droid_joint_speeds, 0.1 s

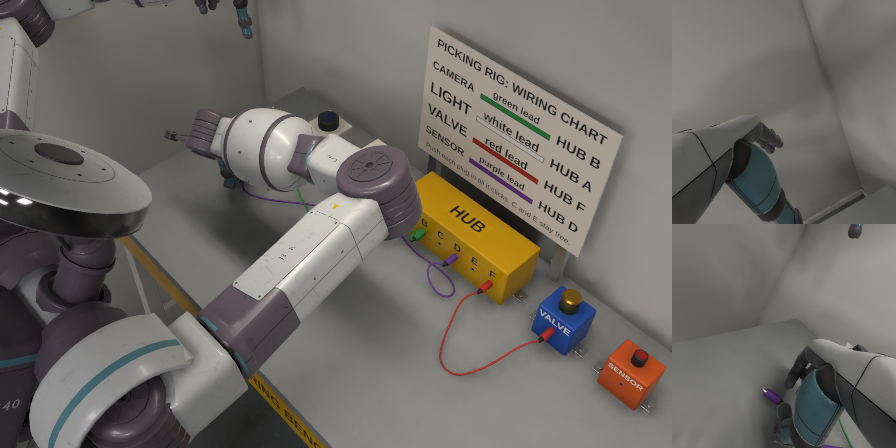R joints 131 -1 -106 102 -123 68 -90, 617 317 21, 0 0 -100, 92 40 0, 12, tips 24 35 133, 26 81 135, 9 54 93. L joints 148 58 -104 90 69 -115 111, 756 516 275, 1 0 -100, 0 -100 0, 119, tips 22 14 152, 30 -130 154, 6 -130 154. Torso joints 356. Base. Camera -36 -740 1209, 44 50 -74, 75 -66 0

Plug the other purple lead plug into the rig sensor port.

[0.07, -0.02, 0.05, -0.01, 0.05, 0.04, -0.03, 0.90, 0.000, 0.000, 0.000, 0.000, 0.000, 0.000, 0.000, 0.000, 0.000, 0.09, -0.03, 0.03, -0.07, 0.00, -0.05, -0.08, 0.00, 0.000, 0.000, 0.000, 0.000, 0.000, 0.000, 0.000, 0.000, 0.000, -0.062, 0.000, 0.000, 0.00]
